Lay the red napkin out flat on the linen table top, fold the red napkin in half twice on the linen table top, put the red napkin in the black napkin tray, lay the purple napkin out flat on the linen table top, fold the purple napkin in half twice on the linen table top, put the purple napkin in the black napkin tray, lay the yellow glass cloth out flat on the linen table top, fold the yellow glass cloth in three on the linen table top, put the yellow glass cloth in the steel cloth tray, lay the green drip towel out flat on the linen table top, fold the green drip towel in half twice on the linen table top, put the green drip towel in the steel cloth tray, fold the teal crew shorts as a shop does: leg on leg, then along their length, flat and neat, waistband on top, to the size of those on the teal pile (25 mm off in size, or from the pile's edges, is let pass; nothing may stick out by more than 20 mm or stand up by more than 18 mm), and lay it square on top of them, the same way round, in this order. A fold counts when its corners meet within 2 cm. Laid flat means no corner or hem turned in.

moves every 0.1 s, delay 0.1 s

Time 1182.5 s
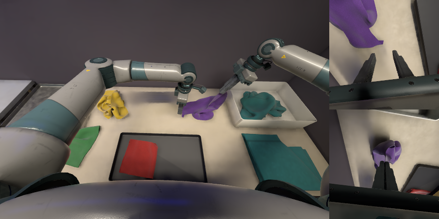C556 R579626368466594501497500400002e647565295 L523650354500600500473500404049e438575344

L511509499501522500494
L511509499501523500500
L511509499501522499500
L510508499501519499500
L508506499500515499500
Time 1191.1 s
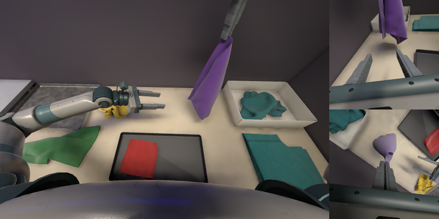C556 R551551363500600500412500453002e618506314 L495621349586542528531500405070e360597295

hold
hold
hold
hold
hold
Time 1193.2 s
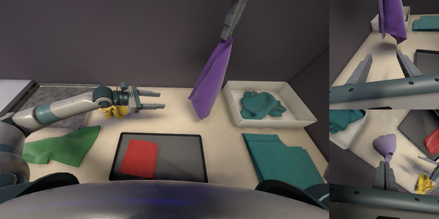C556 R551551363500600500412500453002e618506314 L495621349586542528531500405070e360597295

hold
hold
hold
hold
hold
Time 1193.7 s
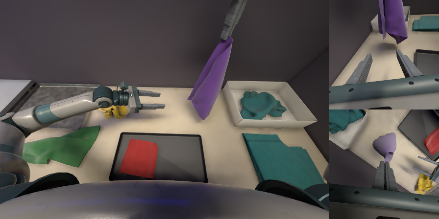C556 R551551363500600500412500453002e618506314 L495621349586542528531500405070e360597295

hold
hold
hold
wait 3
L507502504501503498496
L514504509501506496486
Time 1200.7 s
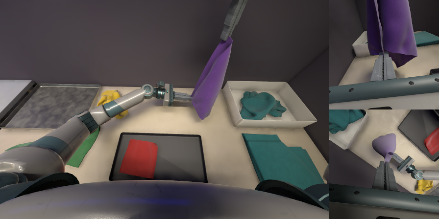C556 R551552362500600500412500453002e618506314 L541632362598517497497500400002e406622313

hold
hold
R500499497500497501500 L491495498501500504500e489486508
R502500495500493502500 L482491497501500508500
R504501491501487504500 L468483496501500513500
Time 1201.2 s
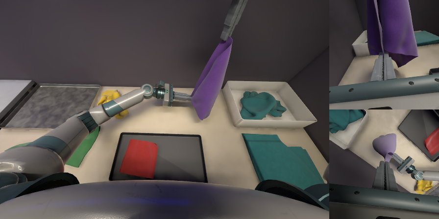C556 R551552362499600500413500451002e618507314 L540632362598519497497500400002e405621313

R506502488501483505500e517510492 L459478493500500517500
R506503486501480506500 L452474491500500520500
R504503484501479506500 L450472489501501522500
R501503483502478506500 L450472487501501522500e462431514
R500502483502479506500 L450471486501501522500
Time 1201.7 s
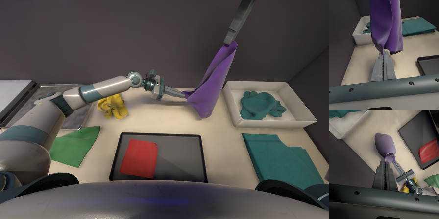C556 R554553358492600501428495431002e625511311 L523623359590543498498500400002e388598321

R498502482502479506500 L451470484500501522500
R498501481503479506500 L452469483500501522500
R496502480503479506500 L453468481500500522500
R497502479503479506500 L454467479500500522500
R496503478503480506500 L455466479500500522500
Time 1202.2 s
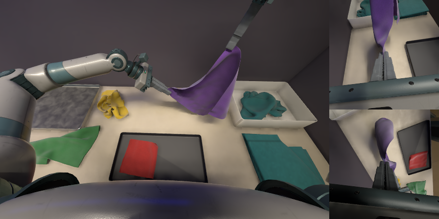C556 R553554350483599501453493412002e631516307 L503610352573568499498500400002e375573323

R495504477504482506500e513510491 L454466479500501523500e492446500
R492507476504484506500 L454466479501501523500
R489510476503485506500 L454465477501501523500
R485513475503486506500 L456464476500501523500
R483516474503486506500 L457463475500501523500
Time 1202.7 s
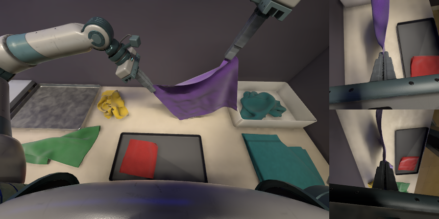C556 R550557342475597501476495403002e637521304 L485597344549587500498501400002e370552322

R482519472503488505500 L459462472500501523500
R482521469503489505500 L462461469500500523500
R482524466503491504500 L466460466500500523500e515448501
R483526465502493504500 L470461465500501522500
R485525468502495503500 L476466468500501519500
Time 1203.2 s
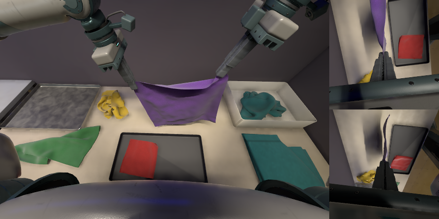C556 R543566330468595502492499400002e641527302 L469582333520598501498501400002e372532321

R488521473501496502500 L482474473500501515500
R492513483 L489483482499500510500
hold
L498497496499500502500
hold
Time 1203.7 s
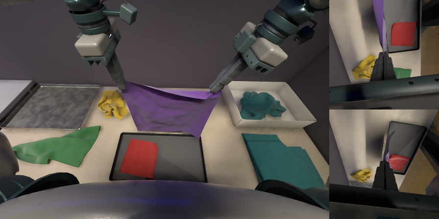C556 R539573322466594501496500400002e642530302 L463574325503600500498500400002e377519321

L499499498
hold
hold
hold
L500499499
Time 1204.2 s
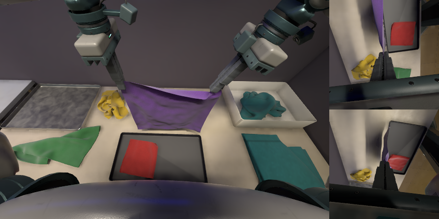C556 R539573322466594501497500400002e642530302 L463574324503600500497500400002e377519321

hold
hold
L500499498
hold
hold
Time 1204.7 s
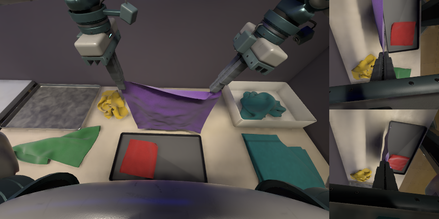C556 R539573322466594501497500400002e642530302 L463573324503600500497500400002e377519321

hold
hold
hold
hold
hold
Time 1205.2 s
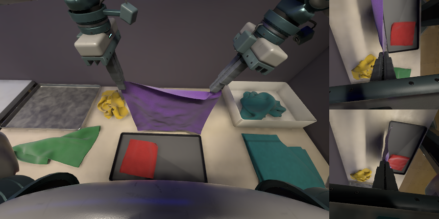C556 R539573322466594501497500400002e642530302 L463573324503600500497500400002e377519321

hold
hold
hold
hold
hold
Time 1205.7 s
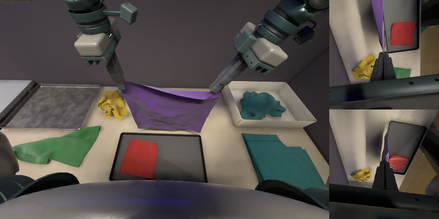C556 R539573322466594501497500400002e642530302 L463573324503600500497500400002e377519321

hold
hold
hold
hold
hold
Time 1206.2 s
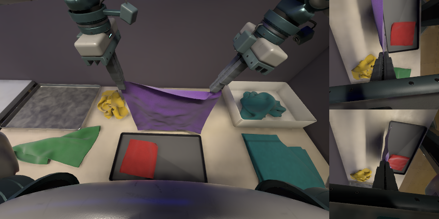C556 R539573322466594501497500400002e642530302 L463573324503600500497500400002e377519321

hold
hold
hold
hold
hold
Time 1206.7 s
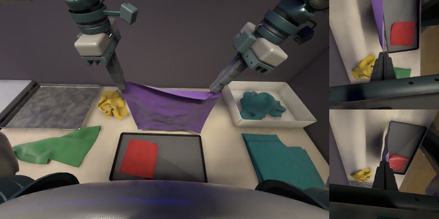C556 R539573322466594501497500400002e642530302 L463573324503600500497500400002e377519321

R500500498500500501500
R499500497501500504500 L500500497
R499501495501500507500e513510486 L499502495
R499502492501500513500 L499504492
R499503490500500517500 L499505490
R499503488501499520500 L499505488
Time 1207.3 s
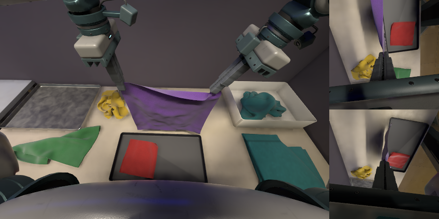C556 R539574321460591502496501400002e645532298 L463574323503600500497500400002e377519321

R500503488501499521500 L500506487
R500503488501500521500 L499506487
R499502488500500521500 L499506488
R499501489500500518500 L499505489
R499501491501500514500 L499504491
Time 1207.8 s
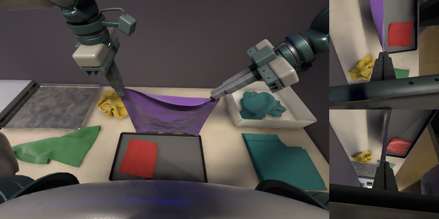C556 R538575316435576502497500400002e657545280 L463576319503600500497500400002e376519321

R499500494501500509500
hold
hold
hold
hold
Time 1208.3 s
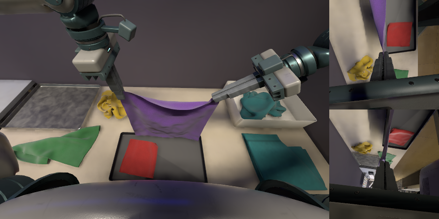C556 R539576314426567503497500400002e660549271 L463578317503600500497500400002e376520321

hold
hold
hold
R498499499
hold
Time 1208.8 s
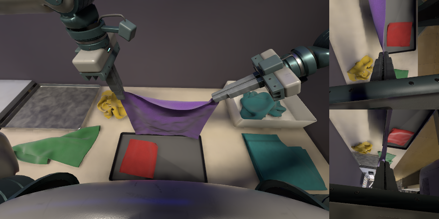C556 R539576314426567503497500400002e660549271 L463578317503600500497500400002e377520321

hold
hold
hold
hold
hold
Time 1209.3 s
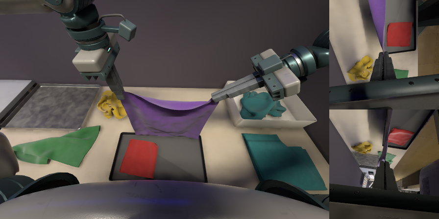C556 R538576314426567503497500400002e660549272 L463578317503600500497500400002e377520321

hold
hold
hold
hold
hold
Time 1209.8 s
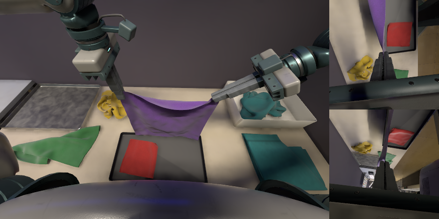C556 R538576314426567503497500400002e660549272 L463578317503600500497500400002e377520321

hold
hold
hold
hold
hold
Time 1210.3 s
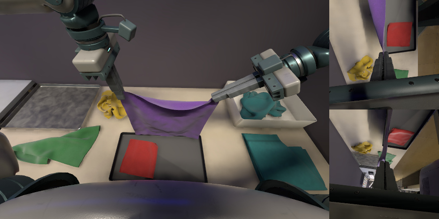C556 R538576314426567503497500400002e660549272 L463578317503600500497500400002e377520321

R504501498500500494500 L496501499
R507503498499500489500 L493503499
R507503499500500489500
hold
R501500499500500497500
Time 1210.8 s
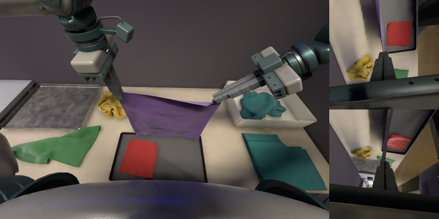C556 R540577314432573502497500400002e659547275 L461578317503600500497500400002e375520320

hold
hold
R500499499
hold
hold
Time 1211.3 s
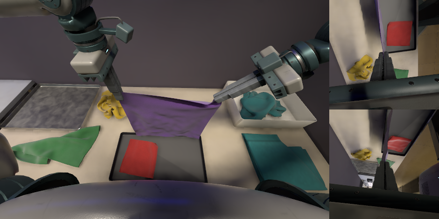C556 R541577314433574502497500400002e659547275 L461578317503600500497500400002e375521320

hold
R495506500501500499500 L496506499501500500500
R492514502502500498500e496500509 L493514502502500500500e492508497
R490524510505500497500 L491523510505500500500
R492529519507500497500 L492528520507500499500
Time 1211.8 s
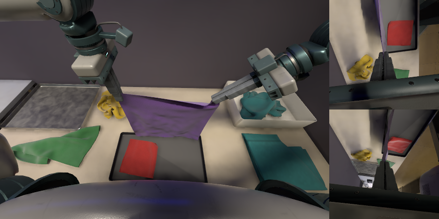C556 R539579315434575503497501400002e658547277 L460581318503600501497501400002e374522320

R495529530509500498500 L495528531509500499500
R499526539510500498500 L498526539510500499500
R501523544511501499500 L500523544512500500500
R502523546512501499500 L501523545512500500500
R502525544511501499500 L502525544512500500500
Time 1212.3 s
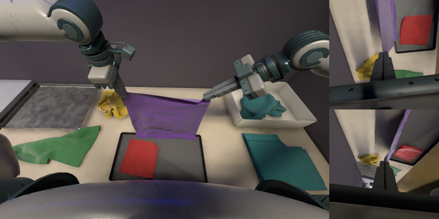C556 R538591329436576512497514401002e656551282 L459592332504599514497514401002e372530320

R502527542510500499500e495513511 L501527542510500500500
R501530540509500500500 L501530541509500499500e502521505
R501532538508500500500 L500531540509500499500
R501533537508501500500 L500532539508500499500
R501535536507501499500 L500534537507500500500
